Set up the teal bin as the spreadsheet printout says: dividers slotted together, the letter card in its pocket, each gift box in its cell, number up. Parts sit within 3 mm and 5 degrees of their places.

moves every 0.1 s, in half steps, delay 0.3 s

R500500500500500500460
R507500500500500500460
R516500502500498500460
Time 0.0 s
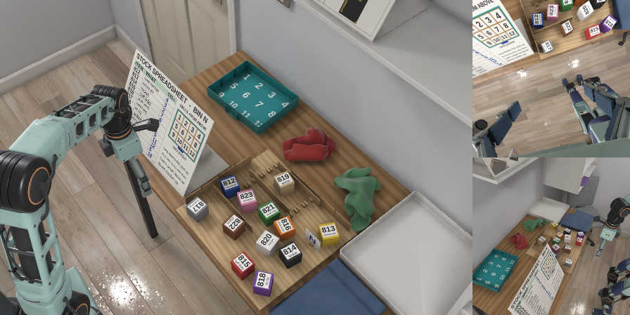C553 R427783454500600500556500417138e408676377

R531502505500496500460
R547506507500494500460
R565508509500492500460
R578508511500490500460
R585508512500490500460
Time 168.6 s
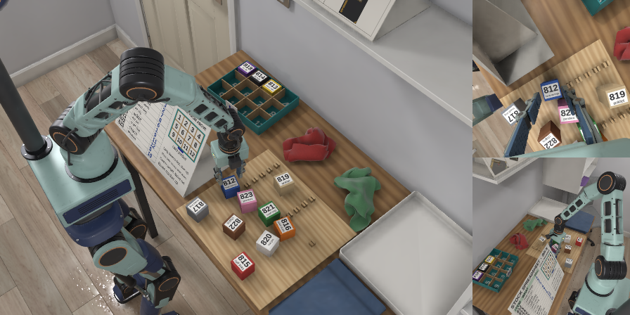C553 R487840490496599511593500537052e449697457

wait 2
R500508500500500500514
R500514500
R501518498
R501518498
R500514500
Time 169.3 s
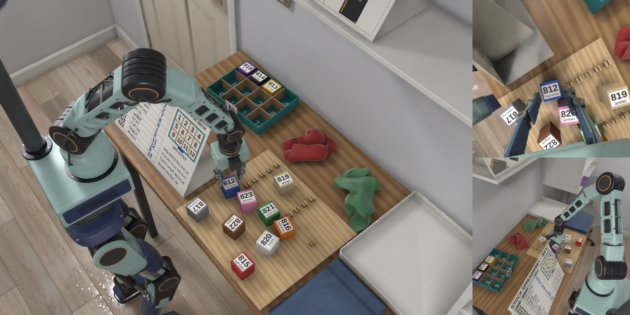C553 R487842490496599511593500537056e450698457

R499510502
R499510502
R500510500
R501506498
hold
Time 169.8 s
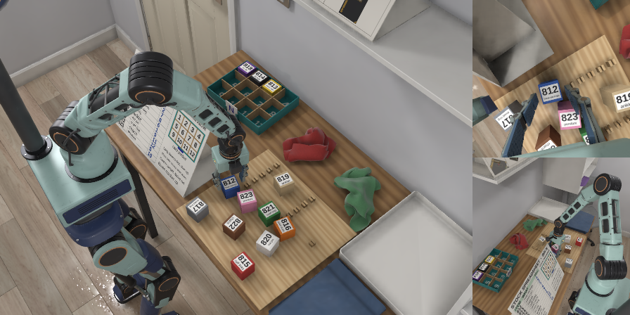C553 R487846490496599511593500537066e453701457

hold
R500500500500500500478
hold
hold
hold
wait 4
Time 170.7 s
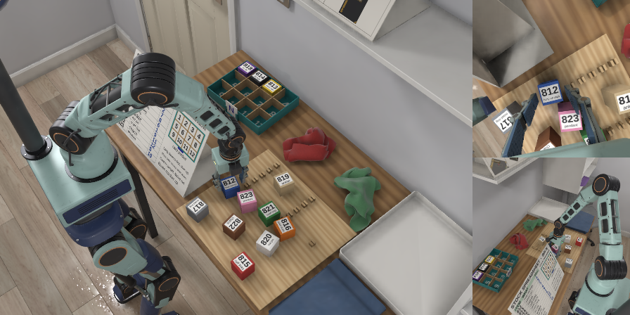C553 R487847490496599511593500537066e453701457

hold
hold
hold
hold
hold
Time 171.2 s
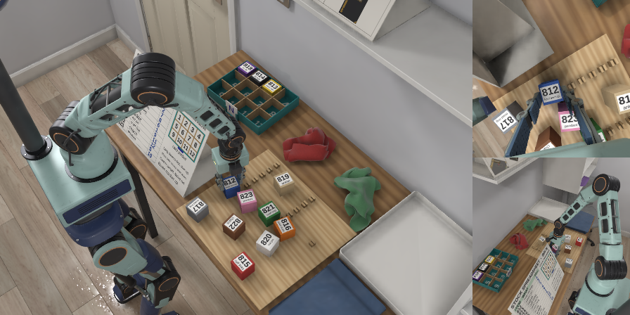C553 R487847490496599511593500537048e453701457

hold
R499490502
R499476502
R498460499
R498448499
R500440500
R505436503
R515438513500506500500
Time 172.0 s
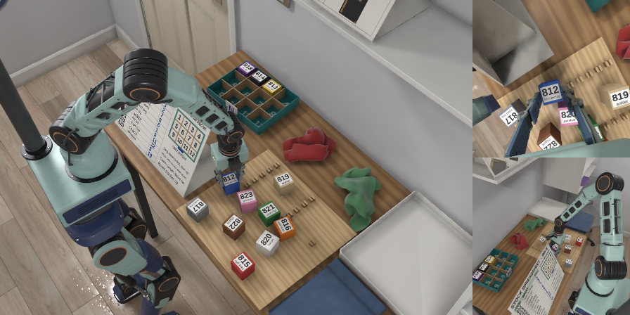C553 R487838490496599511593500537048e447696457

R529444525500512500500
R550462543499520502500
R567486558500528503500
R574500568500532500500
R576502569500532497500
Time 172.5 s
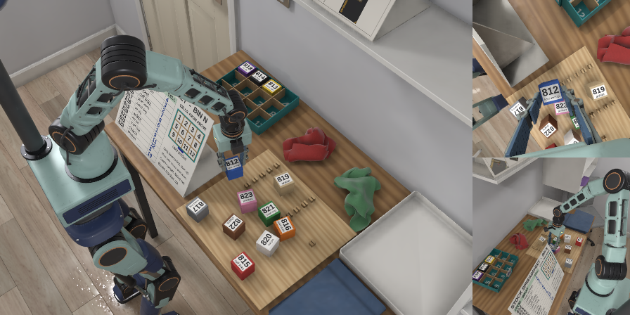C553 R493823495497599511596500529048e441690460

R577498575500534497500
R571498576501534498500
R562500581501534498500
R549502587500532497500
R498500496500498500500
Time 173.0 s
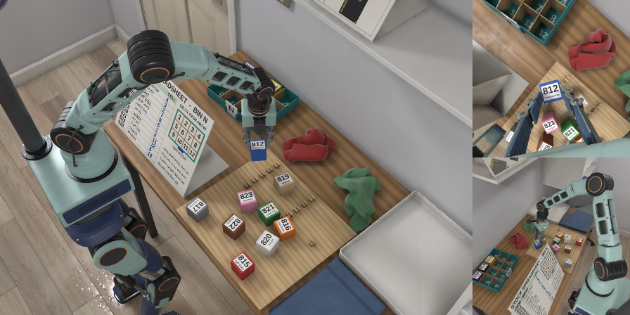C553 R513823515499599511600501498044e454699472

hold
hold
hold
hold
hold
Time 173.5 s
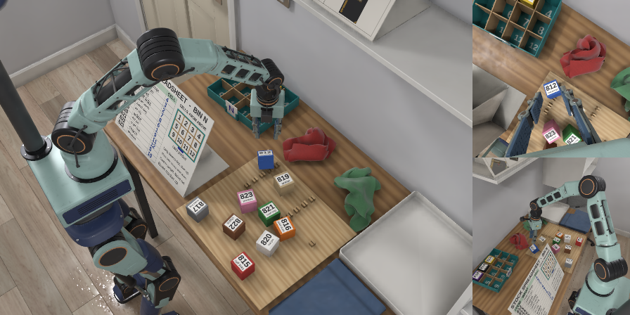C553 R516823518500599512600501492044e456700475

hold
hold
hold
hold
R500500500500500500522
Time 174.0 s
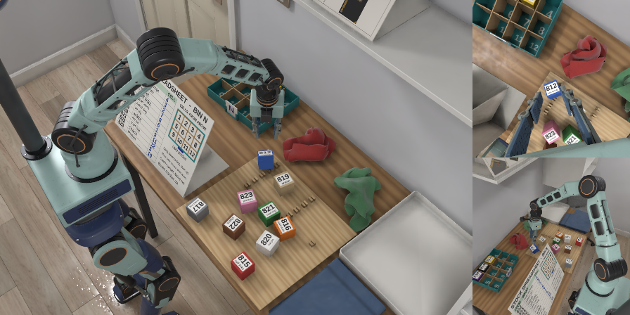C553 R516823519500599512600501492044e456700475

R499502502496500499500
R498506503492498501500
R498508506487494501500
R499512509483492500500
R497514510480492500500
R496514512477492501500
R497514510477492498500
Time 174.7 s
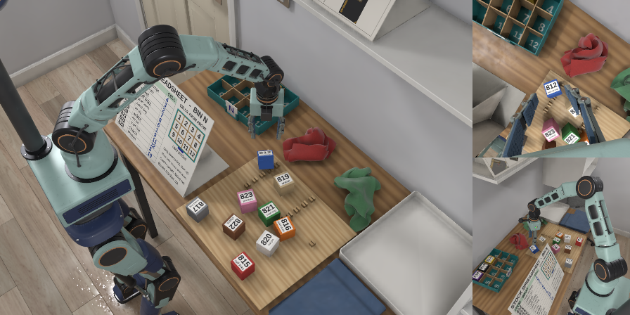C553 R516824520499600504600501495066e457701481

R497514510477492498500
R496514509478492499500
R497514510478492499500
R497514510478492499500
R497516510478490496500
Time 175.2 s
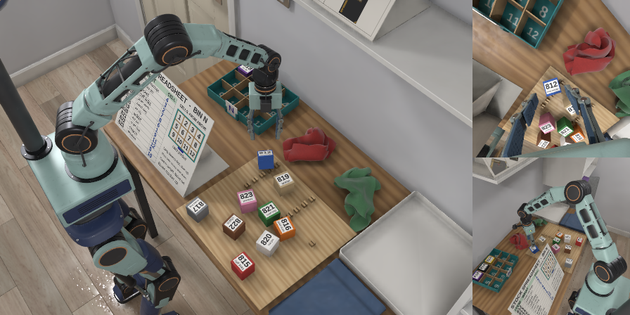C553 R515828523500599483600500502066e459706495

R497518508478490496500
R497522505480492498500
R501528496488496499500
R501532488496498499500
R503526482
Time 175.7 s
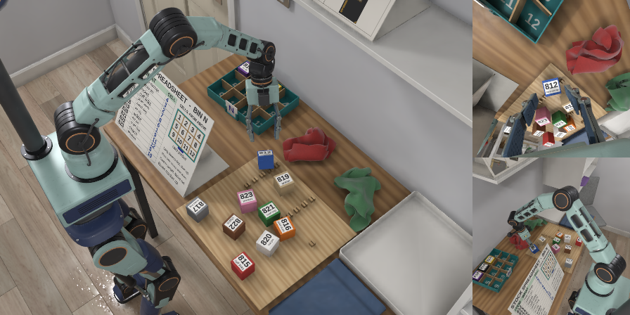C553 R514833525504593464599500511066e460712508

R502522487
R502510494
hold
hold
R500500500
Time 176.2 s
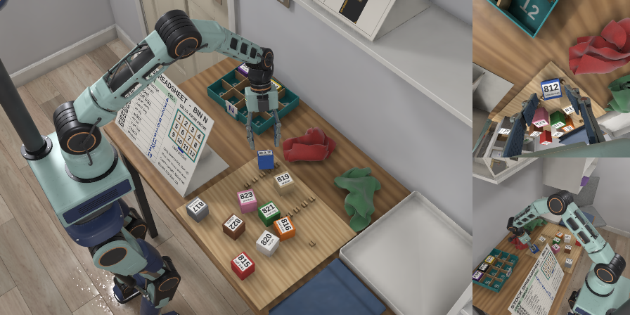C553 R515839522505592460599500512066e462716509

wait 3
R500504500500502500500
R500508497500504500500
R501510496500506500500
R502512497500506500500
R502512497500506500500
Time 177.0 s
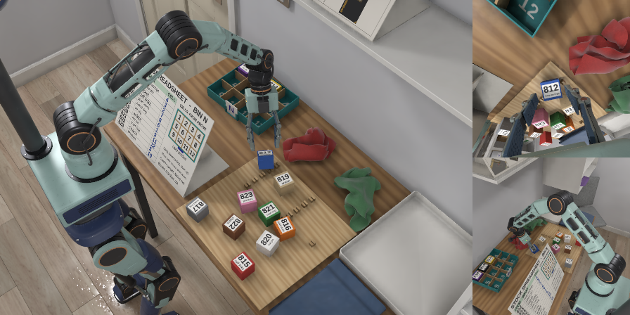C553 R515840522504592460599500511066e462716509

R501512496
R502510494
R500510493
R499510494500502500500
R499510494
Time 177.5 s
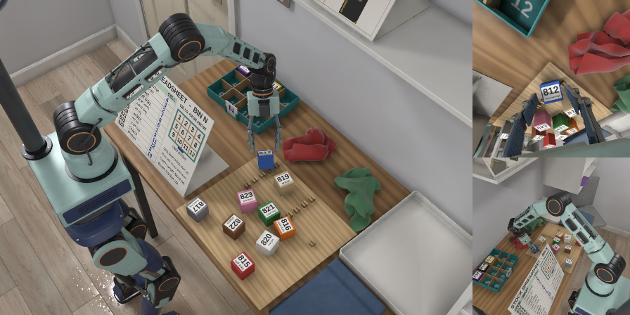C553 R515843521503592460600500507066e464718509

R499508494
R499508494
hold
hold
hold
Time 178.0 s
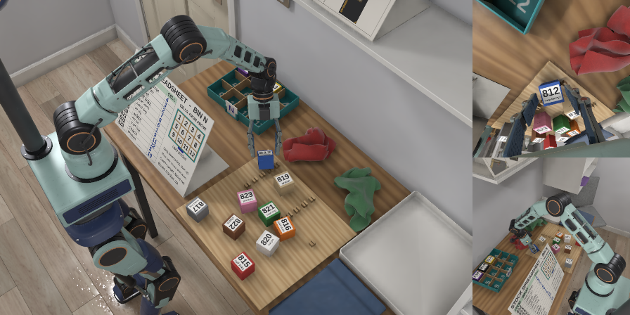C553 R515846519502592460600500506066e464719509

R500500500500500500478
hold
hold
hold
hold
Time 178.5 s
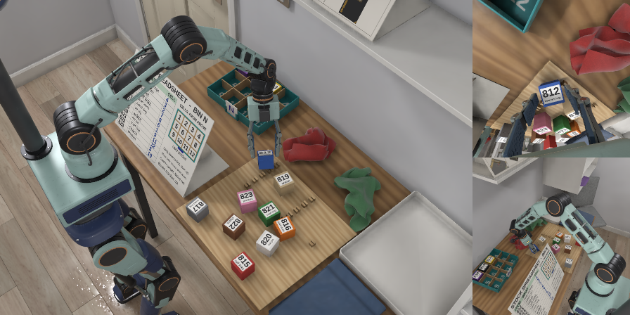C553 R515846519502592460600500506056e464720509

hold
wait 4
R500492500
R500482500
R500472500
R500462500
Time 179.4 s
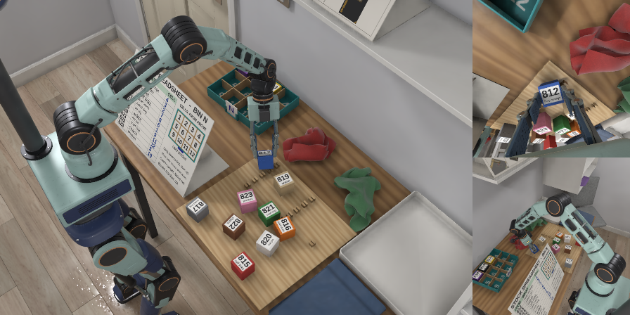C553 R515846519502592460600500506048e464719509

R500452500
R500446500
R500444503
R501444508500504500500
R507452525506510499500
